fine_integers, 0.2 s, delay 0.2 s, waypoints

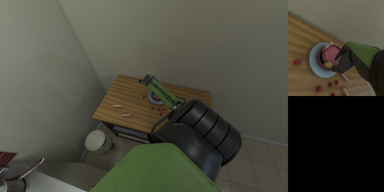R 413 -479 1011, -21 5 -98, 14 -99 -8, 13, tips 15 27 125, 15 67 126, 7 43 74, -10 41 65. Base. Camera 103 -50 1689, 42 -39 -82, -68 -73 0
41308,-47947,101057,-30469,-2338,3137,1327,1522,2682,12454,1543,6723,12590,664,4295,7395,-1032,4068,6539,0,0,0

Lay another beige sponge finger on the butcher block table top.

41281,-47913,99581,-30483,-2581,3077,403,1522,3282,12454,1543,6023,12590,661,4302,7413,-1030,4068,6548,-2,-2,9
